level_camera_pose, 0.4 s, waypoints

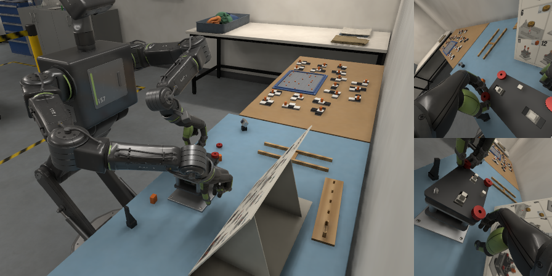R 6 615 722, 0 100 0, 58 0 81, 29, tips 15 25 125, 24 69 126, 6 69 126, -10 40 66, -21 39 60. L -49 539 884, 1 100 0, -79 0 -62, 19, tips 15 -30 124, 24 -63 126, 7 -64 125, -10 -40 65, -21 -40 59. Base. Camera 673, -1 50 87, 100 2 0
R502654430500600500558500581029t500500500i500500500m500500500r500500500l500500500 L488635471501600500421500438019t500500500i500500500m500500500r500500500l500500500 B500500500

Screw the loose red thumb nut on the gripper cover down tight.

R501654430l499500500 L488635471500600500402500478002t501485496i499509497m499507498r500500496l500500496
